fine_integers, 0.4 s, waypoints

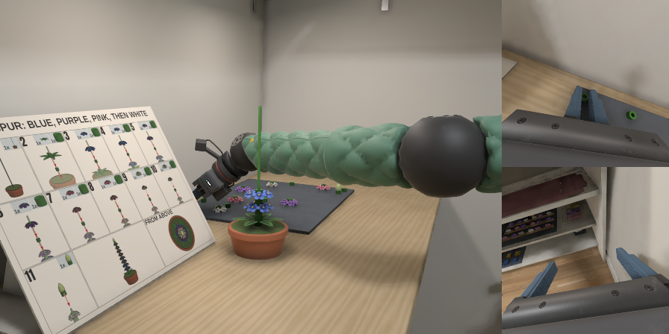R 454 -242 565, 84 0 -54, 0 -100 0, 110. L 1157 262 785, 74 18 -64, 23 -97 0, 14. Base. Camera 492 1173 1082, 46 -87 -18, -88 -47 1
45433,-24188,56504,27569,10,15027,11000,115712,26191,78459,-27446,-3155,-12749,1395,0,0,0

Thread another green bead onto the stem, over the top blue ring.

45445,-24179,56502,27564,14,15026,11000,115796,26241,79450,-27434,-3151,-12745,957,3,4,0
